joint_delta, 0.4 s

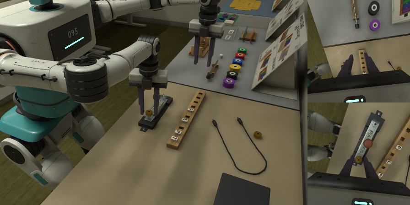R joints 93 4 -96 94 -87 84 -13, 382 58 55, 0 0 -100, 98 21 0, 40. L joints 97 52 -85 84 93 -101 -61, 515 331 156, 0 0 -100, 100 -7 0, 44. Torso joints 255. Base. Camera 661 -628 613, -29 77 -57, 94 35 0

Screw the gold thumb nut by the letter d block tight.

R500500500500500500500494
